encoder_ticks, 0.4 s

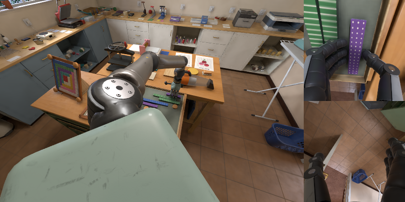R joints -3 135 20 123 -72 44 50, 390 -358 443, 0 0 -100, 0 100 0, 126, tips 0 -75 145, 23 74 147, 0 74 147, -23 74 147. L joints 66 54 -86 50 -72 0 -48, 533 540 24, -3 -3 -100, 69 72 -4, 30, tips 0 25 145, 23 -23 146, 0 -23 147, -23 -24 146. Torso joints 866. Base. Head 64 52. Camera 85 67 727, 27 55 -79, 90 -44 0
2014,3580,2278,3451,1228,2549,2619,126,0,-75,145,23,74,147,0,74,147,-23,74,147,2803,2664,1075,2622,1234,2050,1501,30,0,25,145,23,-23,146,0,-23,147,-23,-24,146,866,0,0,2048,2774,2639

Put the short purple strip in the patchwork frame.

2014,3580,2278,3451,1228,2549,2619,126,0,-75,145,23,74,147,0,74,147,-23,74,147,2800,2664,1075,2624,1237,2049,1502,21,0,20,145,23,-19,147,0,-19,147,-23,-19,146,866,0,0,2048,2773,2639
